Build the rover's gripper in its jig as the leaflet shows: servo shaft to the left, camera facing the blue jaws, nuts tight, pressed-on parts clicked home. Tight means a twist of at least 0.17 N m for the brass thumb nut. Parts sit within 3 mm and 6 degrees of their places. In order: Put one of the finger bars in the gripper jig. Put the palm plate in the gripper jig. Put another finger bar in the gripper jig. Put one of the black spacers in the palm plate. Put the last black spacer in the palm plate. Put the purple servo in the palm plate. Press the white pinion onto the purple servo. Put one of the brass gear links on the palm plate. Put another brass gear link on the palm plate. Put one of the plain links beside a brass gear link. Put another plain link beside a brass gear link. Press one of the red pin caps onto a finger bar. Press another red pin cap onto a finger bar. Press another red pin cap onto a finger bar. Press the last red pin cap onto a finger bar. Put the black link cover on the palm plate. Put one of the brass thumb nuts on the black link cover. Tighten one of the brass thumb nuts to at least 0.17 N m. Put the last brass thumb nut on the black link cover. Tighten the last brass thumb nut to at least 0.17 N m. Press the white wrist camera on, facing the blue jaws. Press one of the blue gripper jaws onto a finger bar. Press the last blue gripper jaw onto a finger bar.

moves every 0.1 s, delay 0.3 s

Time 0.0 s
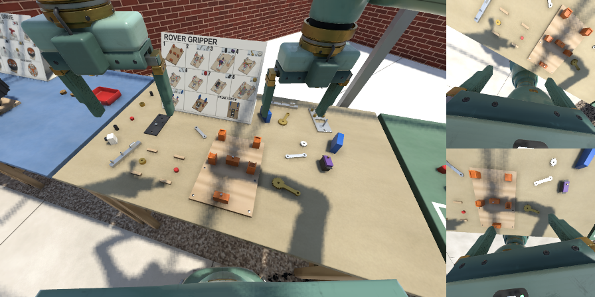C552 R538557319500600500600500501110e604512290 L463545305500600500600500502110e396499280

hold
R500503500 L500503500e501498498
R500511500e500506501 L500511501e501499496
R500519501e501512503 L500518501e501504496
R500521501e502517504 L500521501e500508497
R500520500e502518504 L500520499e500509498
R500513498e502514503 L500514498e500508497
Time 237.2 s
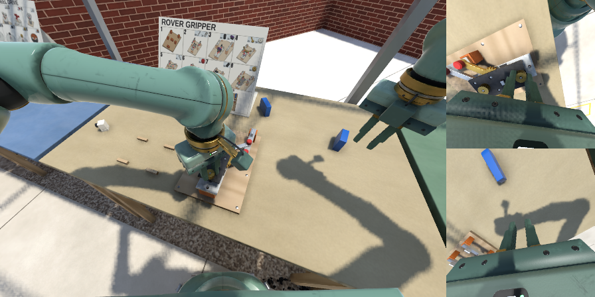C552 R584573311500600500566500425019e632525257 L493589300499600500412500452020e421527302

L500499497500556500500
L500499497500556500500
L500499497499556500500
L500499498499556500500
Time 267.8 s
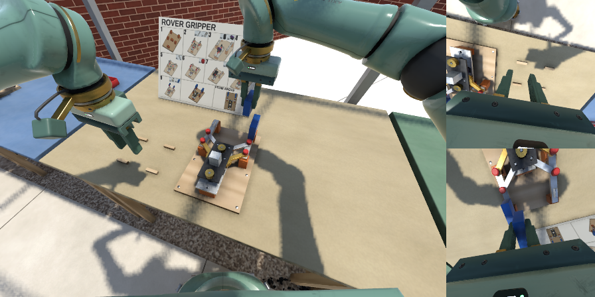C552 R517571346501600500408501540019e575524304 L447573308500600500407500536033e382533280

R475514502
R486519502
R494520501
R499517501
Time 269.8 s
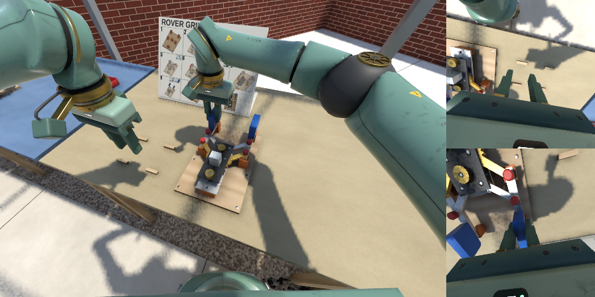C552 R493588349501600500406501534019e551534306 L447573308500600500407500536033e382533280

R500504500
R500506500
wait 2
R500504499
R500502499
R500499499
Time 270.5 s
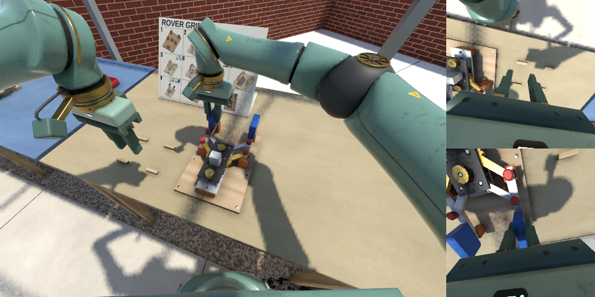C552 R493588350501600500406500534019e551534306 L447573308500600500407500536033e382533280

R500497499
hold
hold
hold
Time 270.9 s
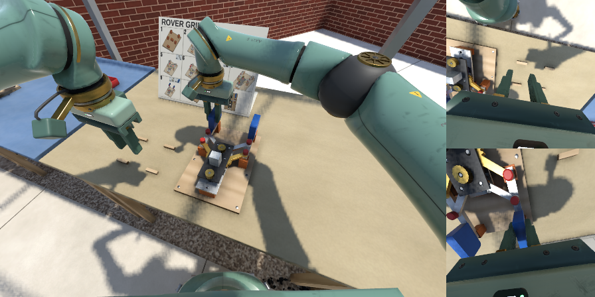C552 R493588349501600500406501534019e551534306 L447573308500600500407500536033e382533280

hold
hold
R500498499
hold
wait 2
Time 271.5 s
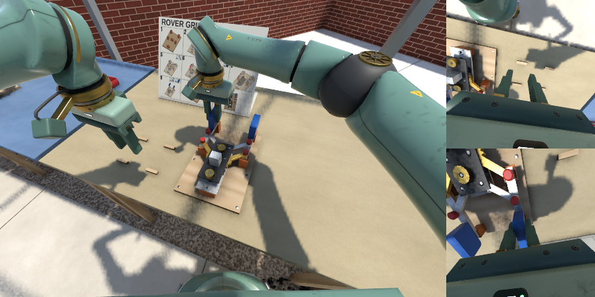C552 R493587349501600500406501534019e551534306 L447573308500600500407500536033e382533280

R500500499
R500502499500500501514
R500502499500500501508
hold
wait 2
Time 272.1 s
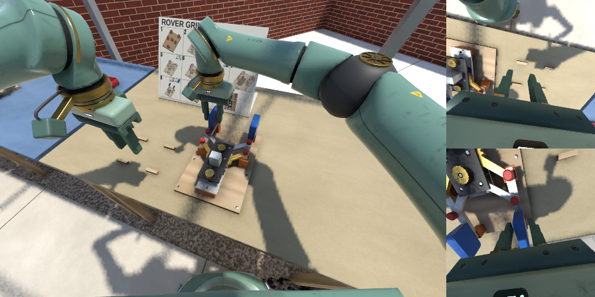C552 R493588349500600501406500534031e552534306 L447573308500600500407500536033e382533280

hold
R501490499
R500479499
R500468500
R500462500500500500540
R500460500500500500540
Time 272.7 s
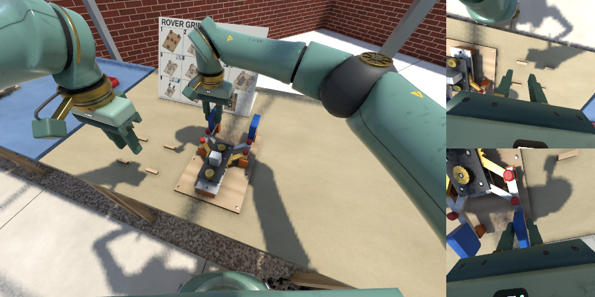C552 R493587349500600500406500534027e552533306 L447573308500600500407500536033e382533280

R500462500500500500540
R500469500499500500540
R501478500500500499535
R501488499
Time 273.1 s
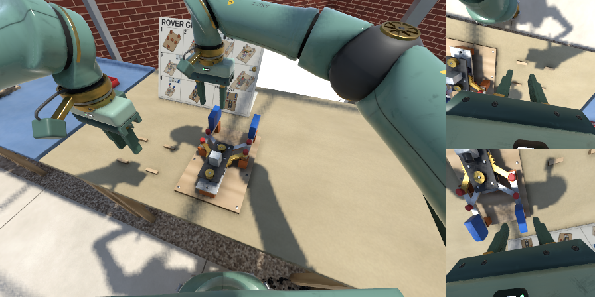C552 R493571349500600501406500534066e550524305 L447573308500600500407500536033e382533280

R501496499500500500500
hold
hold
hold
